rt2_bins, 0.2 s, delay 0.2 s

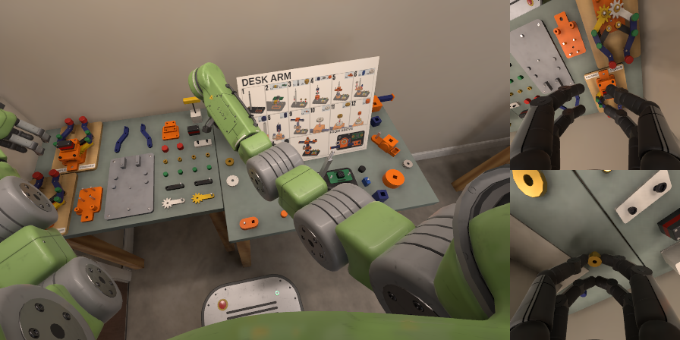R 667 -29 43, 19 -16 -97, 65 76 0, 14, tips 19 -15 147, 18 15 147, -18 6 143, -18 -5 143. L 578 486 197, 16 -6 -99, 34 94 0, 30, tips 18 23 147, 18 -23 146, -18 -22 146, -18 23 147. Base. Camera 100 -10 727, 48 -9 -87, -19 -98 0

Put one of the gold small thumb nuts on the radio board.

0 106 147 154 128 128 128 254 128 128 128 128 128 128 128 128 128 128 128 128 128 128 128 128 128 128 193 128 128 128 128 128 128 128 128 128 128 128 128 128 128 128
